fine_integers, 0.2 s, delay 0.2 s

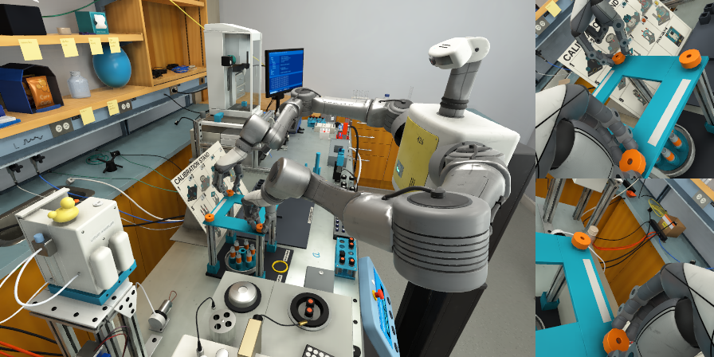R 698 -23 236, 0 0 -100, 85 52 0, 20, tips 16 32 134, 26 69 135, 7 67 134, -11 45 61. L 575 167 234, 0 0 -100, -73 68 0, 17, tips 16 -33 134, 26 -68 136, 6 -64 134, -11 -45 61. Base. Camera 528 829 731, 4 -89 -46, -100 -6 3
69819,-2276,23605,15341,27415,-58,1950,1553,3221,13420,2550,6884,13550,674,6698,13429,-1091,4549,6106,57544,16728,23361,12453,-28799,-22,1702,1572,-3310,13375,2559,-6826,13578,594,-6438,13428,-1072,-4507,6104,0,0,0

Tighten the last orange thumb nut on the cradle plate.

69818,-1898,23545,24422,19627,5,561,1546,4317,13103,2487,6318,13399,675,6524,13356,-1091,4593,6184,57469,16734,23279,12425,-28805,-30,212,1674,-5967,12370,2300,-5108,13003,586,-5619,13041,-1070,-4608,6053,-6,4,4
